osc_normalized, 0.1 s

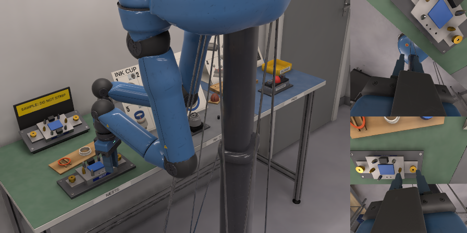R 381 10 118, 0 0 -100, -34 -94 0, 40. L 295 153 118, 0 0 -100, 0 -100 0, 24. Base. Camera -367 1132 968, 34 -80 -50, -93 -36 -5

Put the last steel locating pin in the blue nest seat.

[-0.107, -0.094, 0.000, -0.012, 0.003, 0.079, 0.16, 0.008, -0.095, 0.001, 0.000, 0.000, 0.000, 0.49, 0.000, 0.000, 0.000]
